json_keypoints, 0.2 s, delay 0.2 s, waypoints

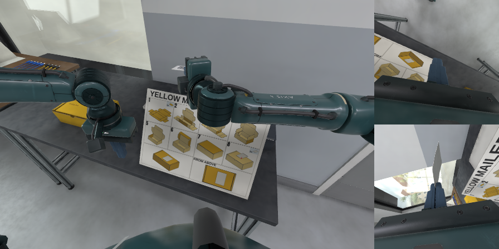R 551 48 366, 94 32 -14, -13 -5 -99, 0. L 381 219 196, 1 0 -100, 1 100 0, 0. Base. Head 6 43. Camera 112 8 575, 73 7 -68, 10 -100 0
{"right": {"points": [438.7, 10.1, 383.0, 552.5, 48.9, 376.1, 549.9, 47.9, 356.2]}, "left": {"points": [380.7, 219.4, 316.0, 381.4, 229.2, 196.0, 381.3, 209.2, 196.0]}, "base": [0.0, 0.0, 0.000], "head": [0.100, 0.751]}

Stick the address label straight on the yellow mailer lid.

{"right": {"points": [438.9, 10.7, 383.0, 552.7, 49.5, 375.9, 550.1, 48.4, 356.1]}, "left": {"points": [381.1, 219.4, 315.7, 381.6, 229.4, 195.7, 381.5, 208.9, 195.7]}, "base": [18.7, 105.8, -0.036], "head": [0.098, 0.751]}
